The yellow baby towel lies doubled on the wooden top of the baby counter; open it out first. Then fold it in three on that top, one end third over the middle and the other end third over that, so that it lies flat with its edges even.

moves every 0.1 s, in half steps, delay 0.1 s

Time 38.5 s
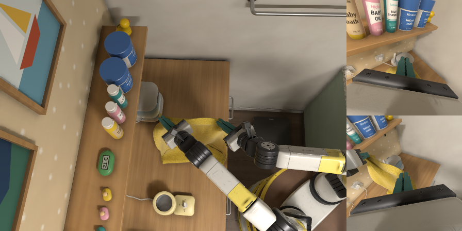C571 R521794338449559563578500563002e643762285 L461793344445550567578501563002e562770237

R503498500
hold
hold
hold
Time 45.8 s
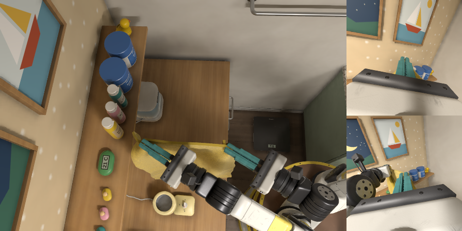C571 R518711293417504556556500583002e641763273 L457710298417503556556500583002e575764231

hold
hold
hold
hold
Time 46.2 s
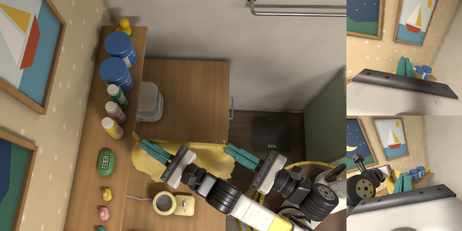C571 R518711293417504556556500583002e641763273 L457710298417503556556500583002e575764231

hold
hold
hold
hold
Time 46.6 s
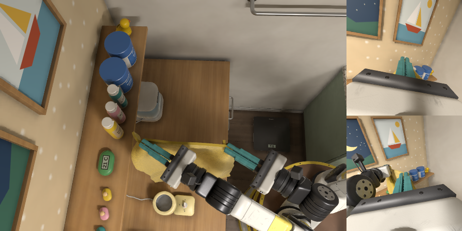C571 R518711293417504556556500583002e641763273 L457710298417503556556500583002e575764231

hold
hold
hold
hold
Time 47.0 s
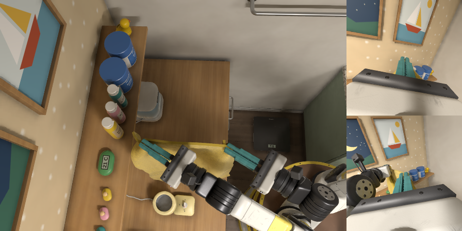C571 R518711293417504556556500583002e641763273 L457710298417503556556500583002e575764231

hold
hold
hold
hold
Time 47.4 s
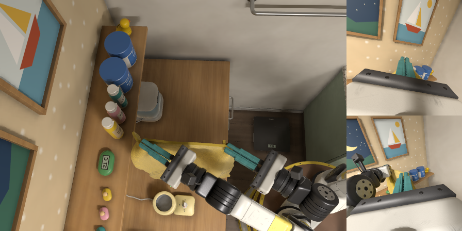C571 R518711293417504556556500583002e641763273 L457710298417503556556500583002e575764231

hold
hold
hold
hold
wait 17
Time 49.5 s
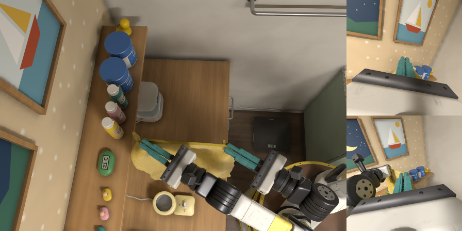C571 R518711293417504556556500583002e641763273 L457710298417503556556500583002e575764231

hold
hold
hold
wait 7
Le487504493
